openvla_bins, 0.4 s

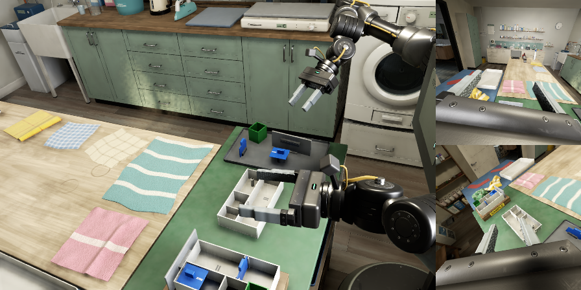R 250 -125 1064, -62 78 -5, -54 -38 75, 48. L 69 87 646, -93 -6 37, 35 -45 82, 110. Base. Camera 1769, -11 -79 -61

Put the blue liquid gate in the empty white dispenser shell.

98 141 189 142 185 141 111 128 128 128 128 128 128 255 128 128 128
